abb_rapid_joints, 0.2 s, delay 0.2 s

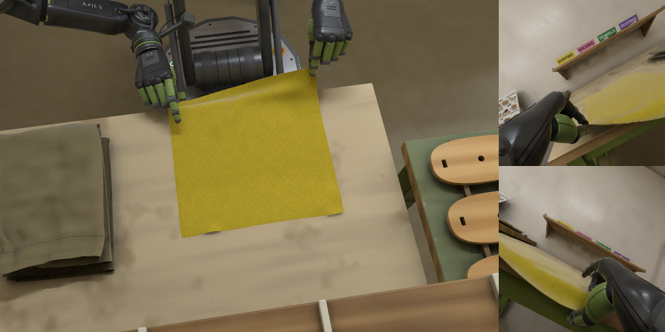R joints 48 50 -114 118 -62 -82 126, 414 -142 -1, 77 21 -60, 61 1 79, 48, tips 15 4 125, 15 90 125, 7 43 74, -10 40 66, -21 39 59. L joints 57 59 -109 141 -32 -78 111, 384 147 54, 54 -20 -82, -84 0 -55, 0, tips 15 -39 125, 18 -51 125, 7 -45 63, -10 -43 56, -22 -42 51. Torso joints 382. Base. Camera 923 -65 931, -37 6 -93, 14 99 0
T_ROB_R: MoveAbsJ [47.8,49.6,-114.3,118.2,-62.2,-82.1,125.8], vmax, fine, tool0;
T_ROB_R: g_MoveTo 47.6;
T_ROB_R: Set_thumb [15.1,3.8,124.5];
T_ROB_R: Set_index [15.1,89.6,125.4];
T_ROB_R: Set_middle [6.6,43.3,74.3];
T_ROB_R: Set_ring [-10.2,39.9,66.2];
T_ROB_R: Set_little [-21.4,38.9,59.4];
T_ROB_L: MoveAbsJ [57.1,59.3,-109.4,141.3,-32.3,-77.9,110.7], vmax, fine, tool0;
T_ROB_L: g_MoveTo 0.0;
T_ROB_L: Set_thumb [15.3,-39.5,125.1];
T_ROB_L: Set_index [17.8,-50.5,125.4];
T_ROB_L: Set_middle [6.7,-44.8,62.7];
T_ROB_L: Set_ring [-10.4,-42.7,55.8];
T_ROB_L: Set_little [-21.8,-42.0,50.7];
Set_torso [381.8];
Set_base [0.0,0.0,0.0];

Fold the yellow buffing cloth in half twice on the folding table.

T_ROB_R: MoveAbsJ [49.5,51.8,-113.8,122.9,-60.8,-81.8,123.1], vmax, fine, tool0;
T_ROB_R: g_MoveTo 47.5;
T_ROB_R: Set_thumb [15.1,4.0,124.5];
T_ROB_R: Set_index [15.2,88.9,125.2];
T_ROB_R: Set_ring [-10.3,39.9,65.7];
T_ROB_R: Set_little [-21.2,38.8,59.4];
T_ROB_L: MoveAbsJ [57.0,59.3,-109.4,141.2,-32.4,-77.8,110.8], vmax, fine, tool0;
T_ROB_L: g_MoveTo 0.3;
T_ROB_L: Set_thumb [16.6,-54.7,119.7];
T_ROB_L: Set_index [19.4,-37.8,119.9];
T_ROB_L: Set_middle [6.7,-44.6,63.3];
T_ROB_L: Set_ring [-10.6,-43.0,55.7];
T_ROB_L: Set_little [-21.1,-41.6,50.8];
Set_base [-0.1,0.0,0.0];
